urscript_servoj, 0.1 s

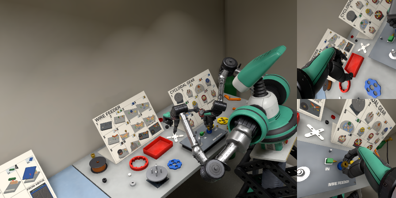R joints 126 1 -101 116 88 -102 148, 354 59 92, 0 1 -100, 79 -61 -1, 19, tips 14 30 124, 24 64 125, 6 64 125, -10 43 56, -22 42 51. L joints 28 69 16 125 88 -85 -8, 454 305 206, 17 5 -98, -76 64 -10, 33, tips 15 -14 124, 15 -79 126, 7 -44 74, -10 -41 66, -21 -39 59. Torso joints 180. Base. Camera -352 1464 1169, 56 -68 -48, -81 -58 -12
servoj([2.1969, 0.0185, -1.7582, 2.0195, 1.5397, -1.7808, 2.5852]) # right
rq_move(206) # right
set_thumb([0.014, 0.030, 0.124]) # right
set_index([0.024, 0.064, 0.125]) # right
set_middle([0.006, 0.064, 0.125]) # right
set_ring([-0.010, 0.043, 0.056]) # right
set_little([-0.022, 0.042, 0.051]) # right
servoj([0.4906, 1.2040, 0.2810, 2.1749, 1.5277, -1.4852, -0.1471]) # left
rq_move(168) # left
set_thumb([0.015, -0.014, 0.124]) # left
set_index([0.015, -0.079, 0.126]) # left
set_middle([0.007, -0.044, 0.074]) # left
set_ring([-0.010, -0.041, 0.066]) # left
set_little([-0.021, -0.039, 0.059]) # left
set_torso([0.180])
set_base([0.000, 0.000, 0.0000])

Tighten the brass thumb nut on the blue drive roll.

servoj([2.2362, 0.0681, -1.7722, 2.1048, 1.4618, -1.6935, 2.4275]) # right
rq_move(196) # right
set_thumb([0.014, 0.029, 0.124]) # right
set_index([0.024, 0.065, 0.125]) # right
set_middle([0.006, 0.065, 0.125]) # right
set_ring([-0.010, 0.042, 0.056]) # right
set_little([-0.021, 0.041, 0.051]) # right
servoj([0.4970, 1.2076, 0.2766, 2.1774, 1.5299, -1.4837, -0.1422]) # left
rq_move(167) # left
set_thumb([0.015, -0.013, 0.125]) # left
set_index([0.015, -0.080, 0.126]) # left
set_middle([0.007, -0.044, 0.073]) # left
set_base([0.000, 0.000, -0.0001])
